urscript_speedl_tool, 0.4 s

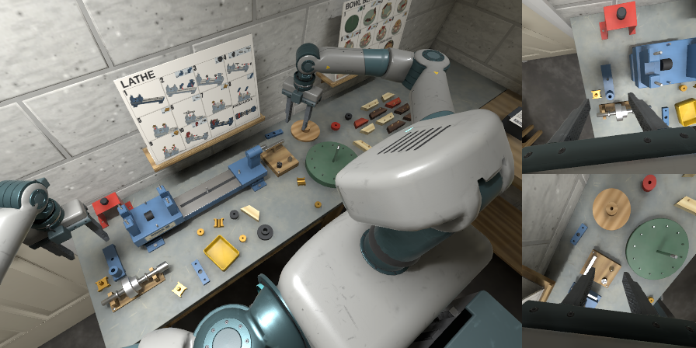R 144 720 750, -1 100 0, 84 1 -54, 59. L -470 730 270, 1 100 0, 82 -1 57, 82. Base. Camera 926, 1 82 58, 100 -1 0

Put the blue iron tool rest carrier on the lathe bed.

speedl(in_tool([0.195, 0.101, 0.025, 0.00, -0.01, -0.51]), a=5) # right
rq_move(137) # right
speedl(in_tool([0.003, 0.002, 0.055, 0.00, 0.00, 0.00]), a=5) # left
rq_move(113) # left
set_base([0.000, 0.000, 0.000])
